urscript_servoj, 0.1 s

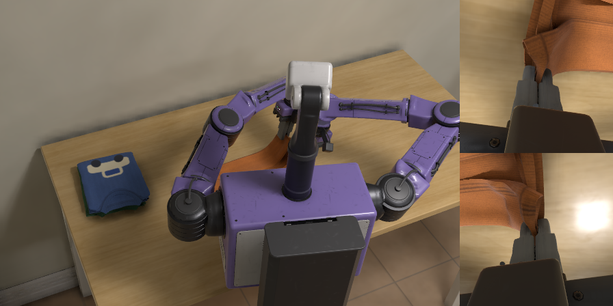R joints 110 52 69 121 -50 -85 71, 408 -130 80, -6 18 -98, 30 -94 -19, 6. L joints 98 -18 73 40 -35 -115 -68, 535 -91 79, -6 18 -98, -30 94 19, 5. Torso joints 669. Base. Camera -916 321 1466, 70 -12 -70, -14 -99 3
servoj([1.9150, 0.9082, 1.2042, 2.1192, -0.8780, -1.4749, 1.2438]) # right
rq_move(239) # right
servoj([1.7047, -0.3109, 1.2766, 0.6975, -0.6154, -2.0143, -1.1926]) # left
rq_move(240) # left
set_torso([0.669])
set_base([0.000, 0.000, 0.0000])

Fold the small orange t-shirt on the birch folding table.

servoj([1.9417, 0.9113, 1.2515, 2.1201, -0.7829, -1.4789, 1.2390]) # right
rq_move(235) # right
servoj([1.7635, -0.2928, 1.2734, 0.7286, -0.5132, -2.1414, -1.1181]) # left
rq_move(236) # left
set_torso([0.668])
set_base([0.000, 0.000, -0.0004])
